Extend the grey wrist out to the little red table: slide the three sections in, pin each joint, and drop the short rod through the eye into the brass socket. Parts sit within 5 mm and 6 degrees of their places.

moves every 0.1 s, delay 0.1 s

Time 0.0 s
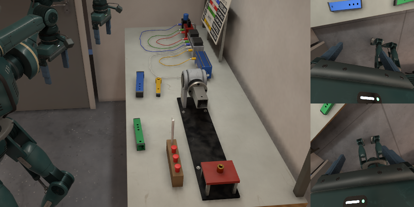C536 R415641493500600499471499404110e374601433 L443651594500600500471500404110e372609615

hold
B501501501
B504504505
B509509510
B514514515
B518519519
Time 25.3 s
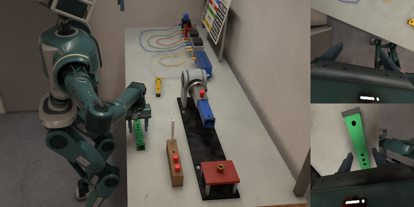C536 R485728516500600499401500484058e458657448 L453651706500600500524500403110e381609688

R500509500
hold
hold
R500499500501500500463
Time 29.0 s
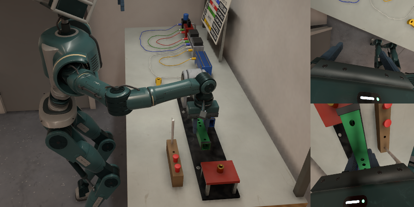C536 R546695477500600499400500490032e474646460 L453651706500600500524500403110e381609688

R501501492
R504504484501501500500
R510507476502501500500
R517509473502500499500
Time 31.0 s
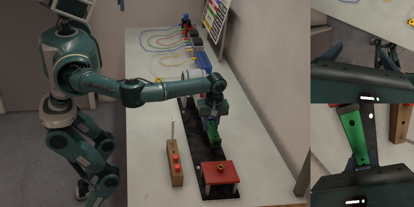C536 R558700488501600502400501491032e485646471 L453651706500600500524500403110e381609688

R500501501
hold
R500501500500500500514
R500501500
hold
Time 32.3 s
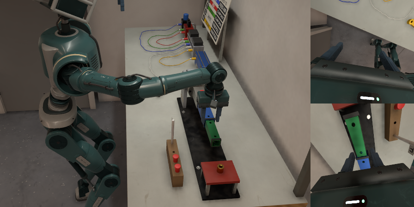C536 R556688487501600502400501491046e484643470 L453651706500600500524500403110e381609688

R460508469499500501500
R458516468
R458522468
R458524468499499501500
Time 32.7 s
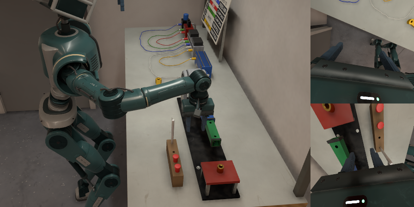C536 R539692474500600501400501491046e470646456 L453651706500600500524500403110e381609688

R461526471
R466528475
R479526484
R491521493
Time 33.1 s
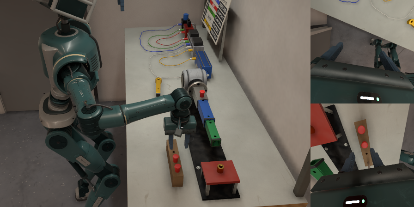C536 R524703462500600500400500490046e453655446 L453651706500600500524500403110e381609688

R498511499
hold
hold
R500505500
R501511500499501500500
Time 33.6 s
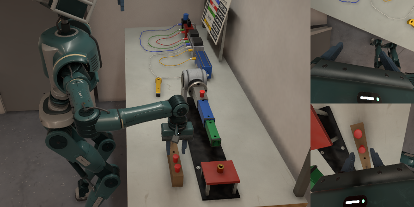C536 R523707462500600500400500490046e450657445 L453651706500600500524500403110e381609688

R500517499
R500519499
R500517500
R500513500
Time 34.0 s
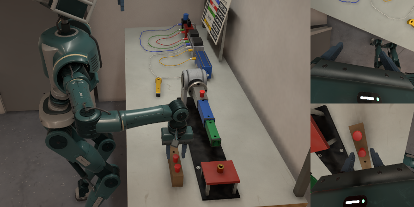C536 R523714461500600499400499491046e450657445 L453651706500600500524500403110e381609688

R500507500
R500503500
hold
R500500500500500500466
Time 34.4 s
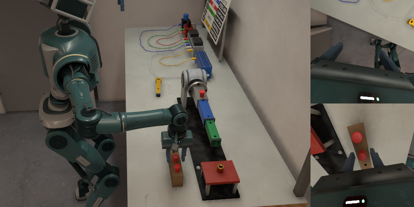C536 R523717461500600499400500491046e450658445 L453651706500600500524500403110e381609688

hold
hold
hold
hold
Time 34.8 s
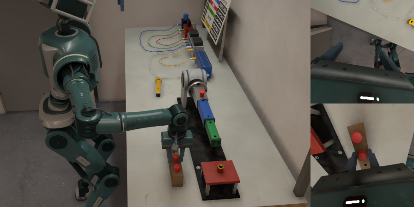C536 R523717461500600499400500491027e450658445 L453651706500600500524500403110e381609688

hold
R500499500
R500492500
R500483500
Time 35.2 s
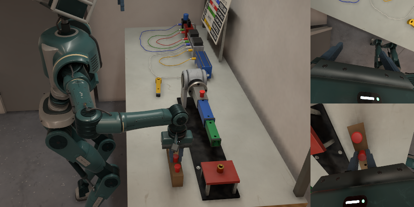C536 R523717461500600499400500491022e450658445 L453651706500600500524500403110e381609688

R500474500
R500468501
R500466504
R502467509
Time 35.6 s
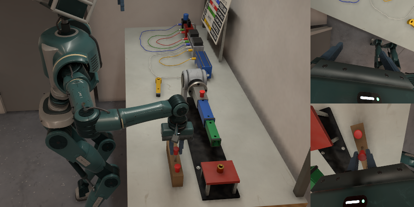C536 R523705461500600499400500491022e450657445 L453651706500600500524500403110e381609688

R507468520
R514468531e521483510
R522468537501500500500e529478515
R528468536e533475520
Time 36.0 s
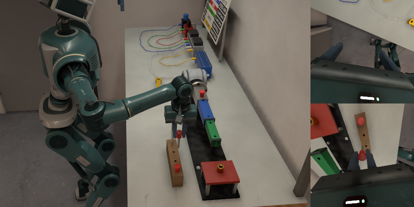C536 R527692471500600499400500491022e456653447 L453651706500600500524500403110e381609688

R533470533
R536471531
R539472529
R540474527
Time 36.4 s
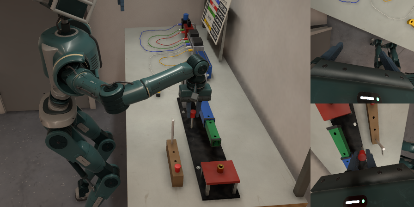C536 R541679485499600500400499491022e471643458 L453651706500600501524500403110e381609688

R539478525
R534484522
R522497514
R511507507
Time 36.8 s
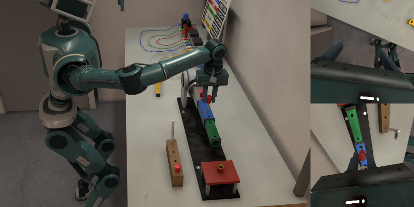C536 R556670495499600501400499491022e485636475 L453651706500600500524500403110e381609688

R504508501
R501503500
hold
hold
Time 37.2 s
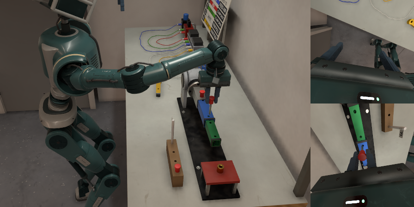C536 R557673496500600500400500491022e487636478 L453651706500600500524500403110e381609688

R499503502
R499506504501500500500
R499508503
R500509502
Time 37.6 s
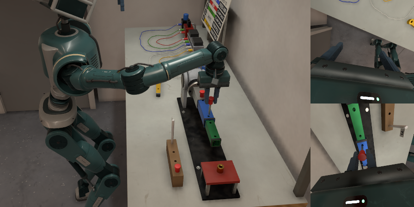C536 R557674497500600501400500491022e487637477 L453651706500600500524500403110e381609688

R500510501
R500512501
R500515500
R500518500
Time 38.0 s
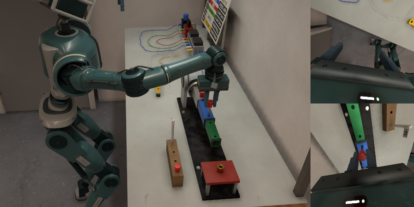C536 R557679497500600501400500491022e487639476 L453651706500600500524500403110e381609688

R500520500e498504496
R500519500
R500516500
R500513500
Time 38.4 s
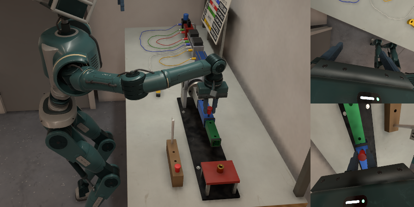C536 R557687497500600501400500491022e486641475 L453651706500600500524500403110e381609688

R499508500
hold
R500500500
hold
R500500500500500500516
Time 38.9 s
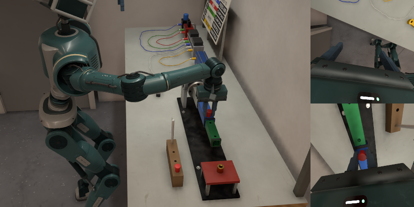C536 R557690497500600501400500491022e486642474 L453651706500600500524500403110e381609688

hold
hold
hold
R500499500
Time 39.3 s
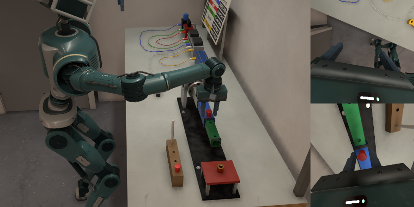C536 R557690497500600501400500491038e486642474 L453651706500600500524500403110e381609688

R500492500
R500483501500501500512
R498475505500505500500
R494473512500511500500
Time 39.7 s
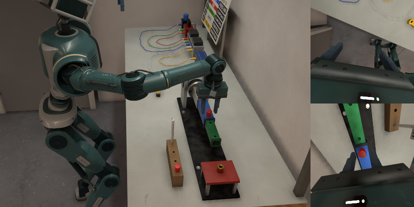C536 R557685498500600501400500492044e486641474 L453651706500600500524500403110e381609688

R486482528500519500500
R479494542500527500500
R474504549500534501500
R474509549501537501500
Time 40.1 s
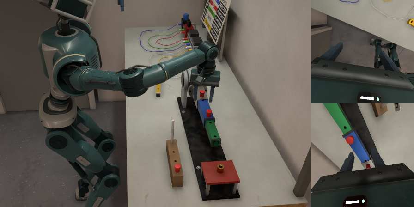C536 R550679511501600501403501523050e486638475 L453651706500600500524500403110e381609688

R474512550501540501500e502494506
R474513549501542501500
R474514550500544501500
R474515549500545501500
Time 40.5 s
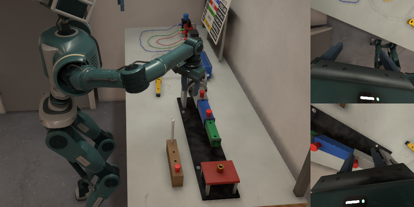C536 R539684532500600501432500574050e486636477 L453651706500600500524500403110e381609688

R475516549500546501500
R475516549501547501500e510492524
R476516549501547500500
R477516549500547500500
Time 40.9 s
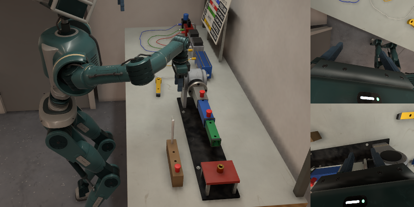C536 R529691552500600500493500600050e491633486 L453651706500600500524500403110e381609688

R477517549500547501500
R478517549500547501500
R479518549500545501500
R480519550501544500500e505494546
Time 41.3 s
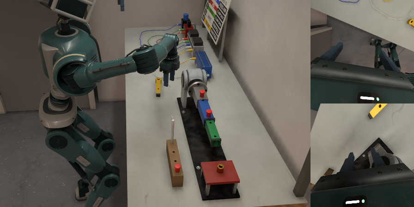C536 R519698573500600499557501582050e495631501 L453651706500600501524500403110e381609688

R481519550501542500500e503497548
R483519550500540500500e501501550
R484522550500537501500
R487525549500534500500
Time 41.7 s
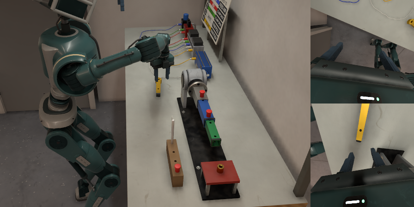C536 R512707594500600499593500536050e497630522 L453651706500600501524500403110e381609688

R490529545501528500500
R494531538501520500500e493514543
R498529523500511500500e494512530
R500521508e497507514
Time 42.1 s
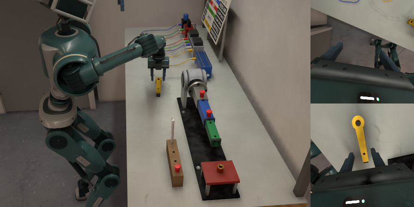C536 R508719612499600500600501500050e495636543 L453651706500600501524500403110e381609688

R500512500
hold
hold
R501500500
R501501500
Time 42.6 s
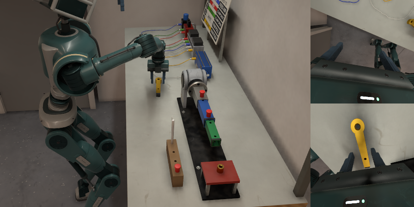C536 R508723613500600500600500499050e494638546 L453651706500600500524500403110e381609688

R501505501
R502509502501500500500
R502515502
R501519501
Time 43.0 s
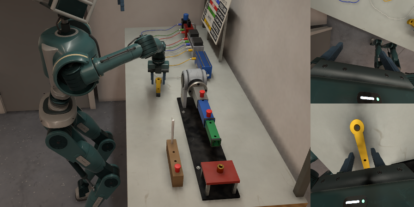C536 R508725613500600500600500499050e494639547 L453651706500600500524500403110e381609688

R500517501500500499500
R500512501
R501506500
hold
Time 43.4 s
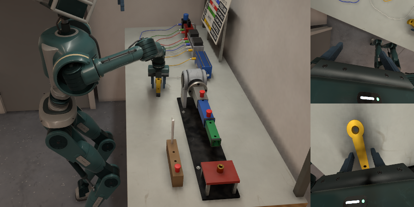C536 R509732614500600500600500499050e495643549 L453651706500600500524500403110e381609688

R500500500
R500500500500500500463
R500500500
hold
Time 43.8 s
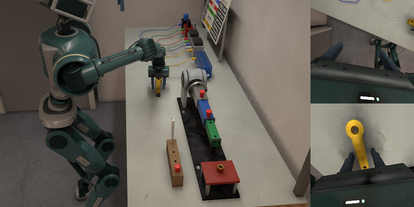C536 R509733614500600500600500499045e495643549 L453651706500600500524500403110e381609688

hold
hold
hold
hold
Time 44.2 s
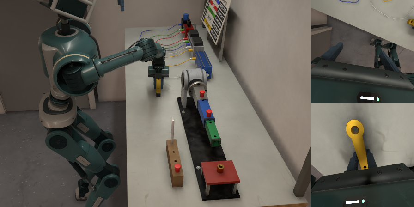C536 R509733614500600500600500499024e495643549 L453651706500600500524500403110e381609688

hold
R500493500
R500484500
R501469501
R500458500
R500450500
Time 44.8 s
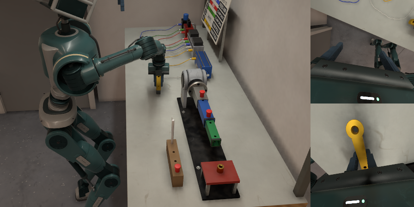C536 R509726614500600500600500499024e494640547 L453651706500600500524500403110e381609688

R500448500
R501448500
R500448500
R500448500
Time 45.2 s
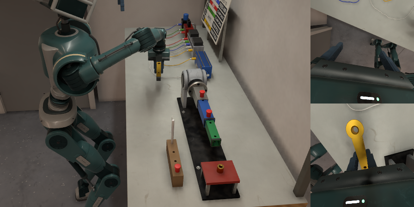C536 R509705614501600500600499499024e492629544 L453651706500600500524500403110e381609688

R501447500
R501450500
R500454500
R500466501
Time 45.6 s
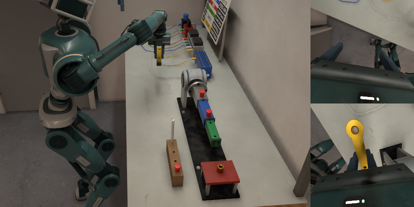C536 R509683614500600500600500499024e488620542 L453651706500600500524500403110e381609688

R500477501
R500489500
hold
hold
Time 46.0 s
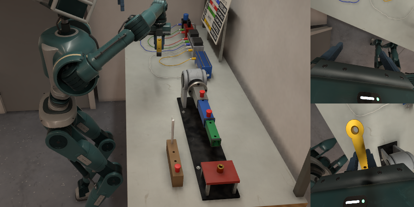C536 R509673614500600500600500499024e486617542 L453651706500600500524500403110e381609688

hold
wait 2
B505495496
B513488489
B523479481
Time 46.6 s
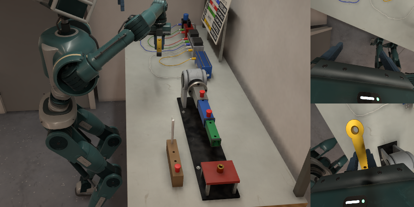C536 R509673613500600500600500499024e486617541 L454651706500600500523500403110e382609687

B530473474
B534469471
B534468471
B531470474
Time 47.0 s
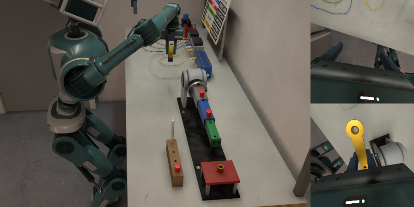C536 R526673597500600500600500492024e498617528 L477651694500600500517500401110e404609681

B526475478
B518484484
B508493492
hold
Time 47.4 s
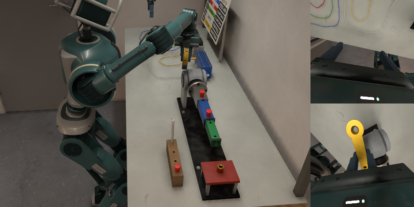C536 R541673581500600501599500485024e508617513 L499651680500600501510501401110e424609672

hold
hold
hold
hold
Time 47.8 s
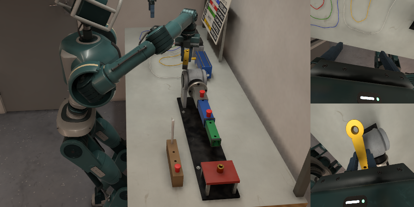C536 R541673581500600500599500485024e508617513 L499651680500600500510500400110e425609672

hold
R500499491500496500500
R500500480500490500500
R500500464500481500500
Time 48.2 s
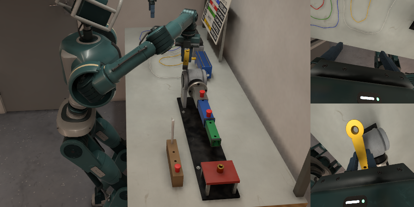C536 R541673580500600500599500487024e508616512 L499651680500600500510500400110e425609672

R500501452500472500500
R501501444500465500500
R500502443500462500500
R500502442499459500500
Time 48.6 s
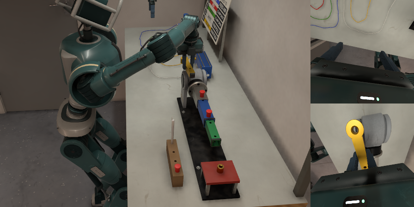C536 R541674561500600501597499525024e509616493 L499651680500600500510500400110e425609672

R500501442499457500500
R501501442499455500500
R501502442500453500500
R501502443500453500500
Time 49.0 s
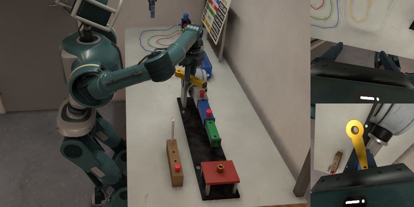C536 R541675536500600500564500577024e507622470 L499651680500600500510500400110e425609672

R501502444500453499500e481516458
R501503445499452499500e479516462
R501503445499452500500e478517465
R501503445499453500500e478519468
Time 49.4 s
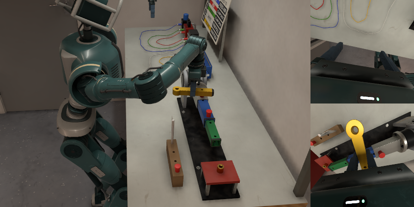C536 R542676512501600501500499600024e499630451 L499651680500600500510500400110e425609672

R502503444500453500500e476518470
R502504442500453500500e475518473
R502505442499454500500e475517476
R502507443499455499500e477516480
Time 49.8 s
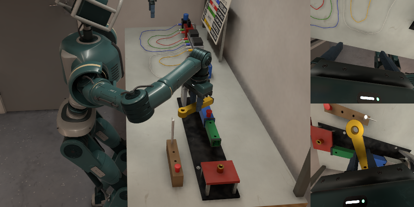C536 R543678488500600501437499577024e489638438 L499651680500600500510500400110e425609672

R503508443499457500500e478515483
R504512444499460500500e480514486
R506515446500463500500e484513489
R509523453500470500500e490510493
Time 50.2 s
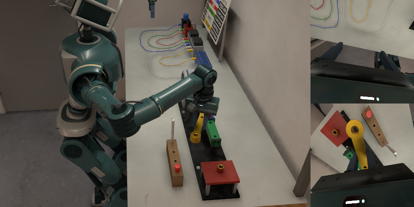C536 R544682464500600500403500526024e479645430 L499651680500600500510500400110e425609672

R512530462499477500500
R513527479499486499500
R512519493
R508509500
